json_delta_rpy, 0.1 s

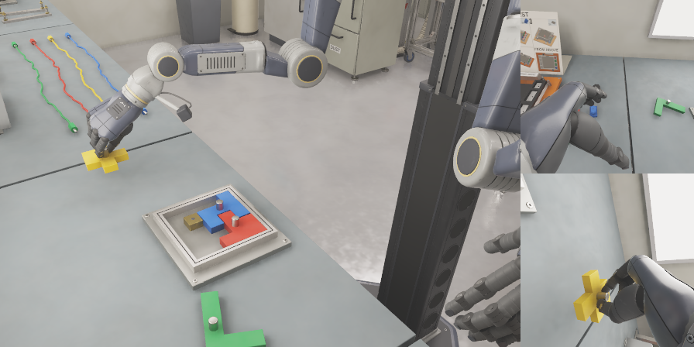R 604 -340 88, 21 -47 -86, 92 40 0, 4, tips 15 33 124, 16 58 125, 7 45 63, -10 42 56, -22 41 51. L 410 409 246, 16 -57 -81, -94 -34 5, 96, tips 15 12 123, 21 -106 124, 4 -106 125, -13 -107 122, -28 -104 102. Base. Camera 828 600 644, -46 -69 -56, -84 55 1

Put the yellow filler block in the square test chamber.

{"right": {"position": {"x": -3.5, "y": 11.1, "z": 3.2}, "rotation": {"roll": -0.2, "pitch": -0.2, "yaw": 3.7}, "grip": 0.00}}
